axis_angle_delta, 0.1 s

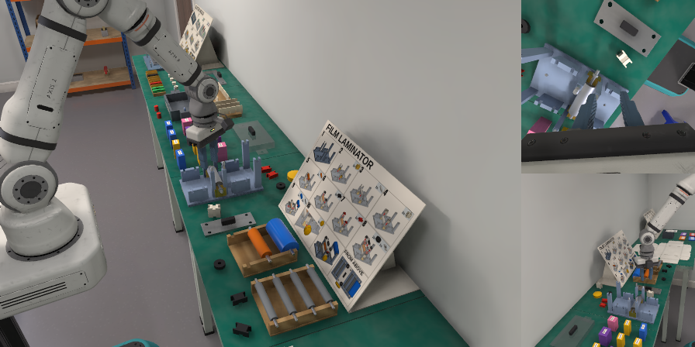R 503 122 157, 0 0 -100, -86 -50 0, 34. Base. Camera 205 -889 789, 35 76 -55, 90 -43 -3

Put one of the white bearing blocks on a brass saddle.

position: -1.0 -2.7 -2.5; rotation: 0.00 0.00 1.00 15.3
base: 0.0 0.0 0.0
